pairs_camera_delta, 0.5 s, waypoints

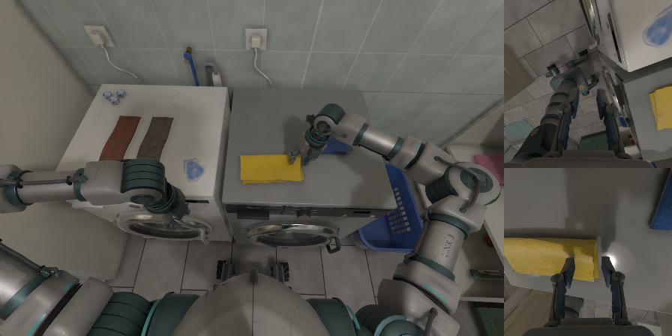R 169 -26 776, -18 48 86, 98 7 17, 46. L -192 129 578, 0 49 87, 45 -78 43, 30. Base. Head 2 61. Camera 1558, 0 -49 -87

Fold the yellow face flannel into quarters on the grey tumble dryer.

R: position x=-8 y=+11 z=+19 rotation rx=+0.3 ry=+0.0 rz=+0.0 grip=-22 | L: position x=+0 y=+0 z=+0 | base forward=+0 left=+0 turn_left=+0.0
